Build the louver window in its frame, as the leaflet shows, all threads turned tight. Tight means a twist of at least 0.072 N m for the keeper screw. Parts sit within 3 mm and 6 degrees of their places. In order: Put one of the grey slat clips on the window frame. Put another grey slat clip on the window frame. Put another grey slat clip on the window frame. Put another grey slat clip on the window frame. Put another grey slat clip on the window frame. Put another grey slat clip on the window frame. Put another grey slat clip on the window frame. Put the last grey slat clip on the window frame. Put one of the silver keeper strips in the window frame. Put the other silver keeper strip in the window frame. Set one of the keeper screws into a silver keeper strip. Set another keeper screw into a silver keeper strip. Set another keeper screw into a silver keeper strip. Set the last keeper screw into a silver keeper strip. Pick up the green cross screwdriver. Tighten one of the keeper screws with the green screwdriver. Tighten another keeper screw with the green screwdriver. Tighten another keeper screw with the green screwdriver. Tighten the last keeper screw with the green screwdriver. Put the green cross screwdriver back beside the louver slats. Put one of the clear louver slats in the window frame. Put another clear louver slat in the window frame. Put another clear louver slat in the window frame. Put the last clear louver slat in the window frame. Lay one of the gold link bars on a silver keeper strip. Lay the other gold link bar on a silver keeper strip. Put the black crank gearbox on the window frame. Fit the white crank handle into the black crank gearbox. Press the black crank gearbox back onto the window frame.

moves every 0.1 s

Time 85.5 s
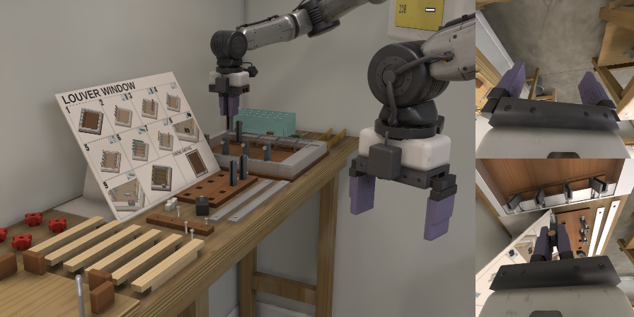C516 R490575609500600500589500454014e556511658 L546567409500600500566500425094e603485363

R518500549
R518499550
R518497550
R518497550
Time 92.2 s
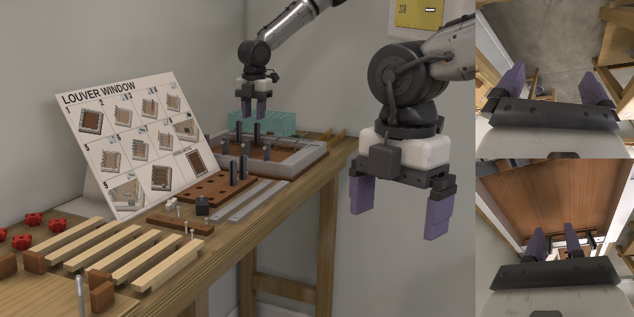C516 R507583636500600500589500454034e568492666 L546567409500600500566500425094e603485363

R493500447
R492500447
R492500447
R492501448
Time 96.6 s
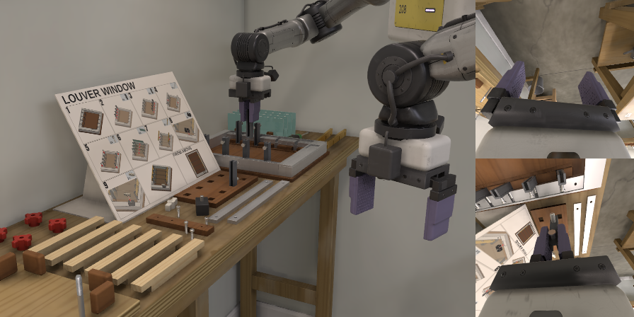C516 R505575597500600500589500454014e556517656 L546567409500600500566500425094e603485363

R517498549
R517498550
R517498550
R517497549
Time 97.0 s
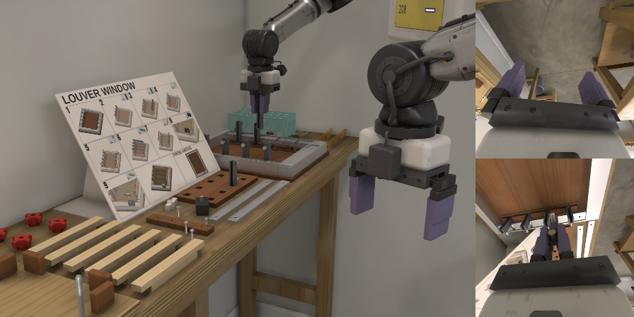C516 R512575618500600500589500454014e567495665 L546567409500600500566500425094e603485363

R517497548
R517497549
R517498549
R517498549
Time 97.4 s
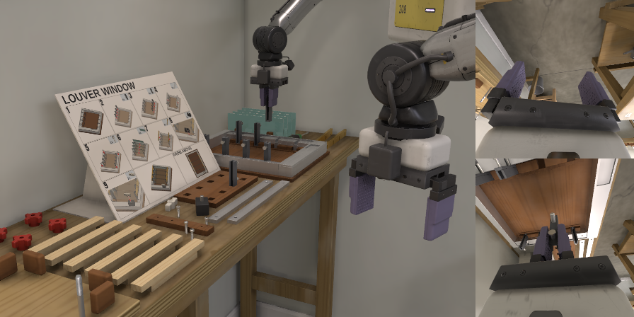C516 R519574639500600500589500454014e573474666 L546567409500600500566500425094e603485363

R517499547
R515502543
R511513532
R507524520
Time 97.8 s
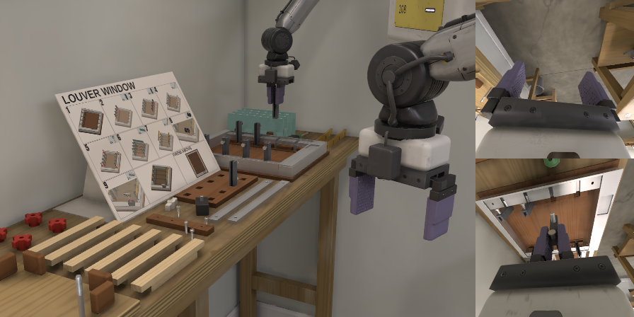C516 R525577655500600500589500454014e575466665 L546567409500600500566500425094e603485363

R503529508
R501527503
R499523500
R499519499
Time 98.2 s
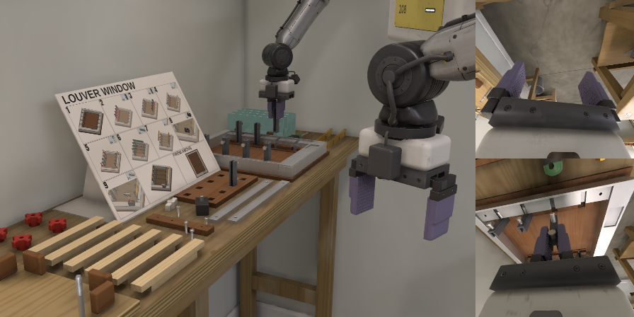C516 R525588656500600500589500454014e573475666 L546567409500600500566500425094e603485363

R500514499
R501509500
hold
R500501500
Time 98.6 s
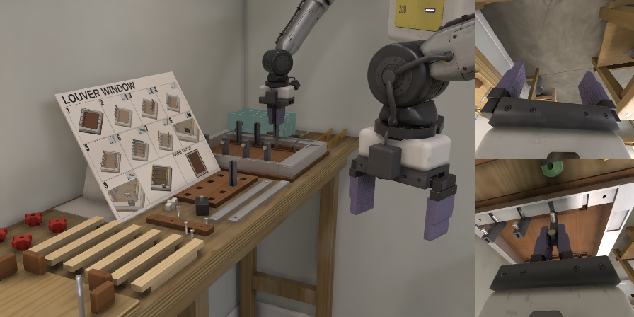C516 R525591656500600500589500454014e572479667 L546567409500600500566500425094e603485363

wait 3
R499500501
R499500502
R499502501
R500504501
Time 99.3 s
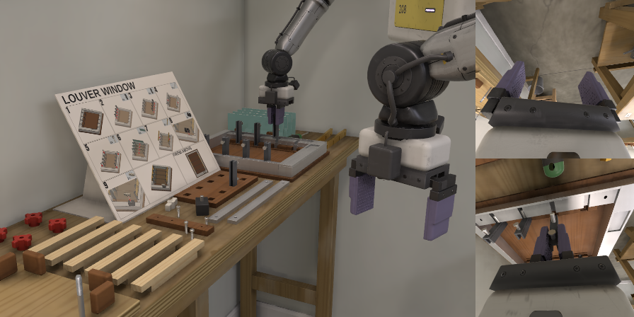C516 R525592657500600500589500454014e572480667 L546567409500600500566500425094e603485363

R500506500
R501506500
R500506499
R500505500
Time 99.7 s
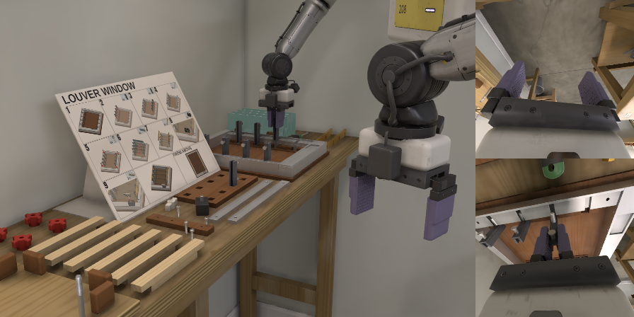C516 R525594657500600500589500453014e572482667 L546567409500600500566500425094e603485363

R500505500
R500505500
R500506500
R500506500
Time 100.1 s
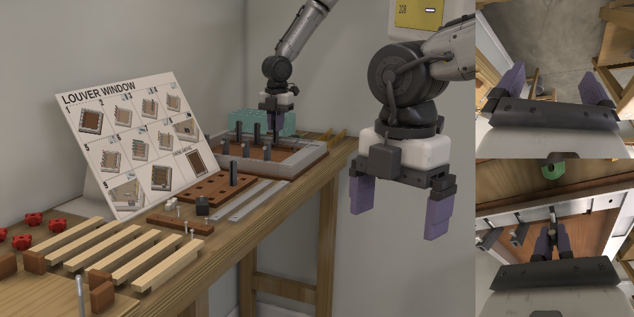C516 R525596657500600500589500454014e572484667 L546567409500600500566500425094e603485363

R500505500
R500505500
R500505500
R500506500
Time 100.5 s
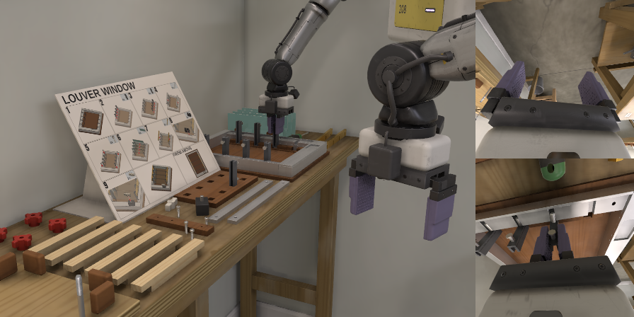C516 R525599657500600500589500454014e572486667 L546567409500600500566500425094e603485363

R499506501
R499505501
R500500500
hold
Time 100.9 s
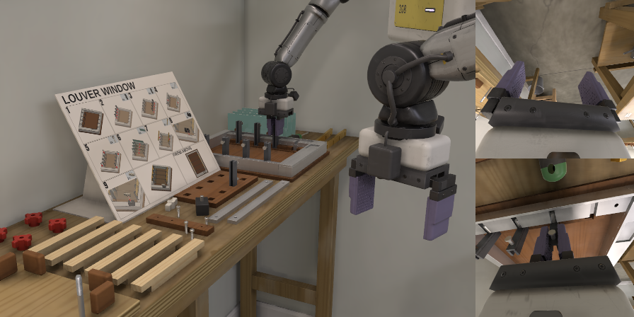C516 R525600657500600500589500454014e572487666 L546567409500600500566500425094e603485363

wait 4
R500500500500500500520
hold
hold
hold
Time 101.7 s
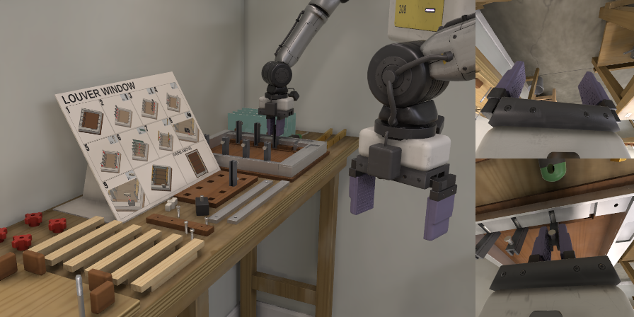C516 R525600657500600500589500454022e572487666 L546567409500600500566500425094e603485363

hold
hold
hold
hold
R499493501
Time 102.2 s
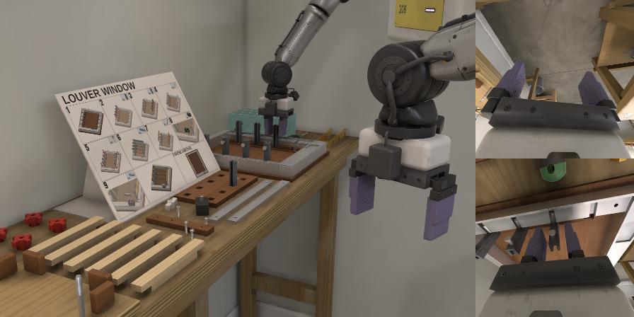C516 R525600657500600500589500454034e572487666 L546567409500600500566500425094e603485363

R499484501
R499473501
R499467497
R494468485
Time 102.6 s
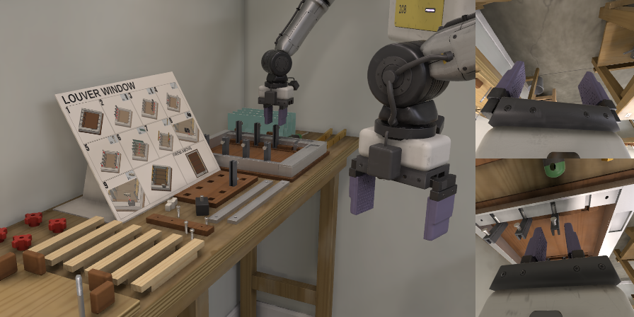C516 R524590657500600500589500454034e573478667 L546567409500600500566500425094e603485363

R490475472
R486486461
R483496456
R482501452
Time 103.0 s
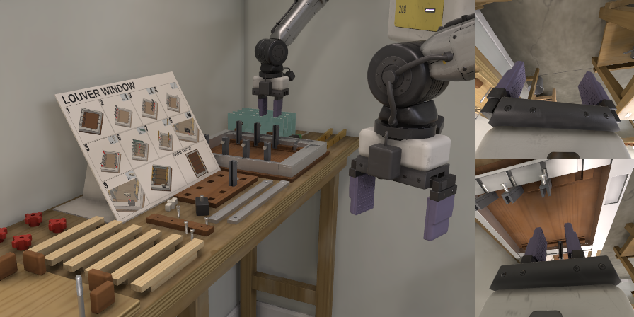C516 R519583642500600500589500454034e572480667 L546567409500600500566500425094e603485363

R483501450
R483500451
R483500451
R482500451
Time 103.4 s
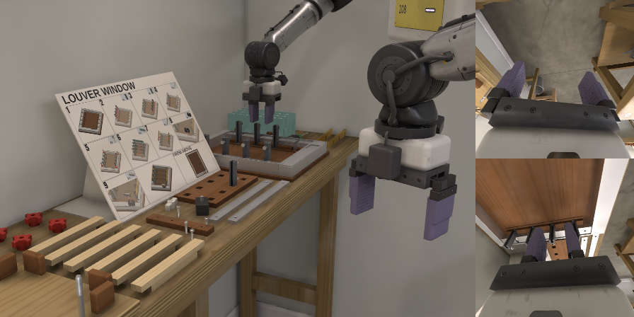C516 R512583621500600500589500454034e567496665 L546567409500600500566500425094e603485363

R480500451
R481500452
R482500452
R483500451
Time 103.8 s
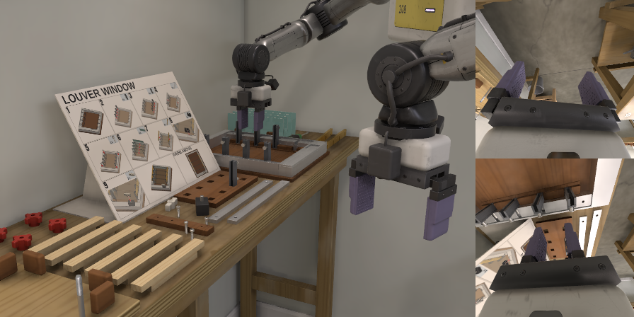C516 R505583603500600500589500453034e558516657 L546567409500600500566500425094e603485363

R483501451
R483502453
R484503457
R486506461
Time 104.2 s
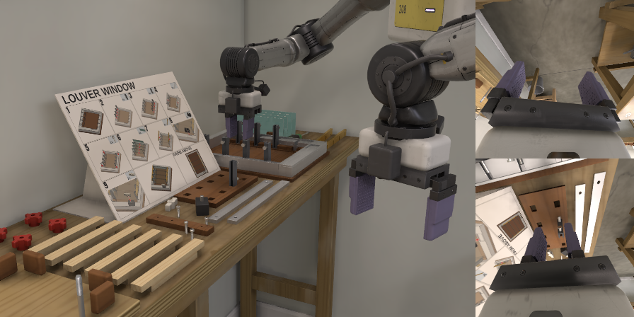C516 R497583580500600500589500454034e547532644 L546567409500600500566500425094e603485363

R488511467
R492519479
R497526491
R500527498
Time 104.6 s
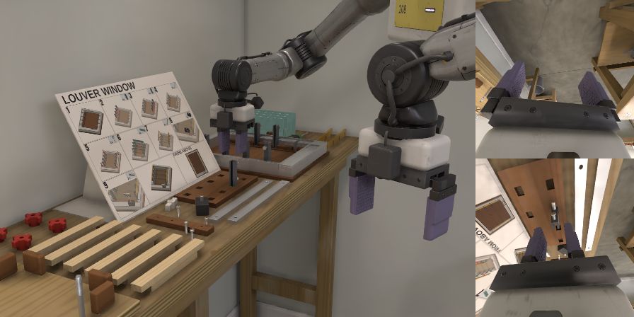C516 R493591570501600500589500453034e542539635 L546567409500600500566500425094e603485363

R500524499
R500520500e501504497
R500517500
R500512501
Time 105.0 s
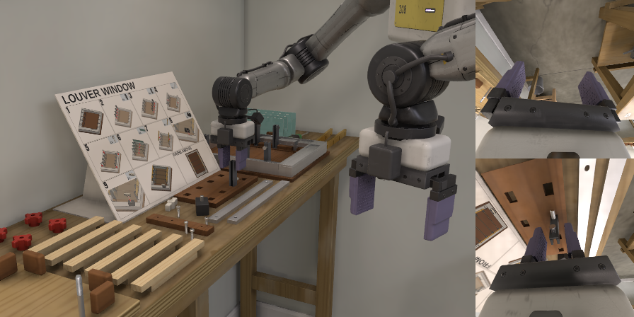C516 R493599570500600500589500454034e543542633 L546567409500600500566500425094e603485363

R501508500
R501504500
hold
hold
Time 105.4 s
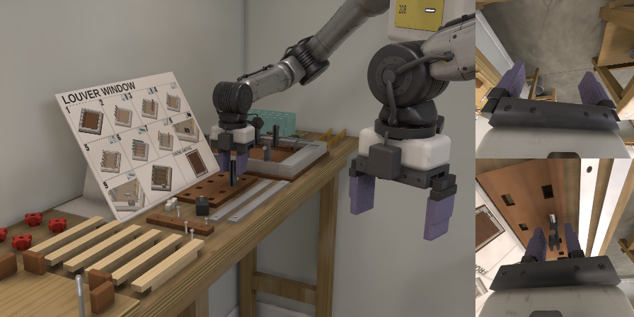C516 R493602570500600500589500454034e544543633 L546567409500600500566500425094e603485363

R500500500500500500494
hold
hold
R500500500500500500494
hold
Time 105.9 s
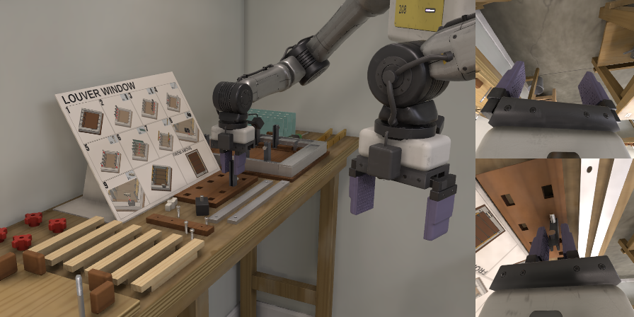C516 R493602570500600500589500454023e544543633 L546567409500600500566500425094e603485363

R500500500500500500494
hold
R500500500500500500494
hold
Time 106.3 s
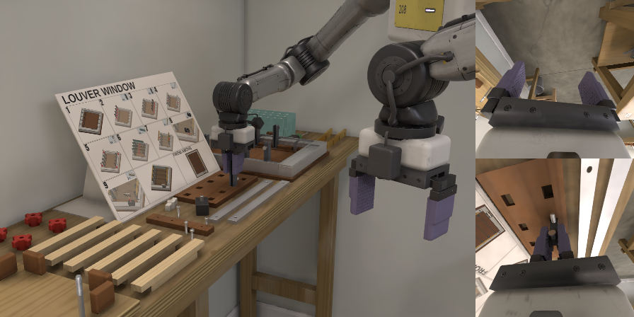C516 R493602570500600500589500454014e544543633 L546567409500600500566500425094e603485363

R500500500500500500495
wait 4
R500492500
R499483501
R499473501
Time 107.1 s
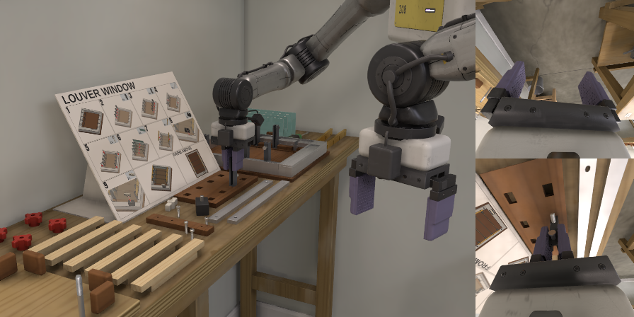C516 R493599570500600500589500454014e543541634 L546567409500600500566500425094e603485363

R499465501
R500456501
R503453503
R511463516
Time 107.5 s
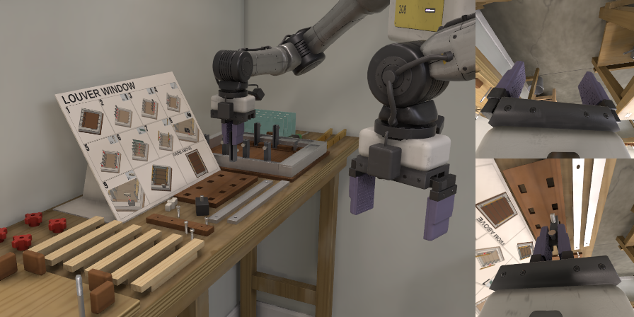C516 R493581571500600500589500454014e541536638 L546567409500600500566500425094e603485363

R519478531
R525490542
R526495545
R526497546
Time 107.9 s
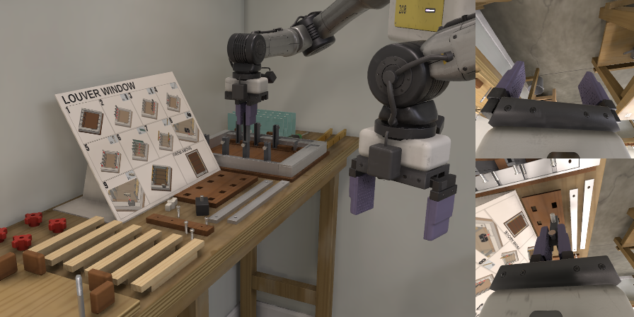C516 R501575584500600500589500454014e552523652 L546567409500600500566500425094e603485363

R526498546
R526498546
R527498545
R527498544
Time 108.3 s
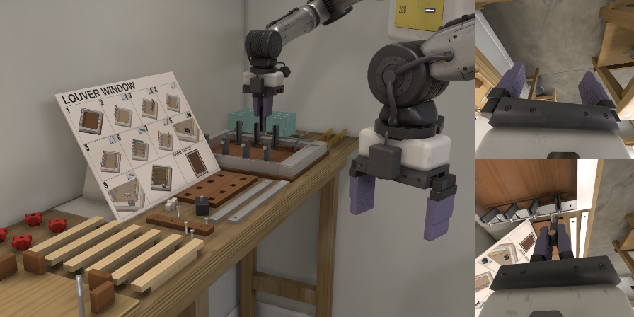C516 R514574606500600500589500454014e565501664 L546567409500600500566500425094e603485363

R526498544
R526498545
R526498545
R527499546
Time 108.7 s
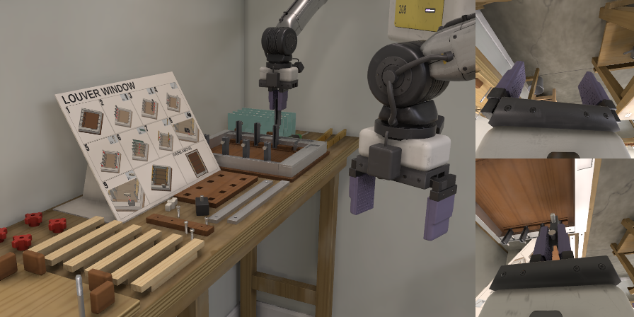C516 R525574625500600500589500454014e572475666 L546567409500600500566500425094e603485363

R527500546
R525501544e509467495
R522504540
R516513530
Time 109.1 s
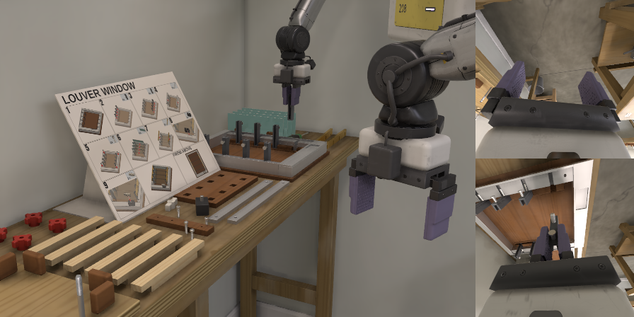C516 R536574644500600500589500454014e576460664 L546567409500600500566500425094e603485363

R511523520
R506528508
R502528501
R500524499
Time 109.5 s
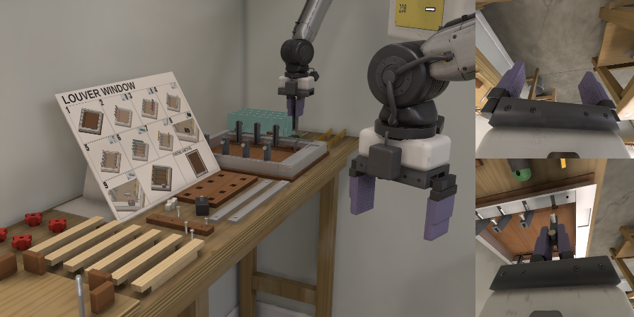C516 R539585649500600500589500454014e574467666 L546567409500600500566500425094e603485363

R500519500
R500513500
R500508499
R500504499
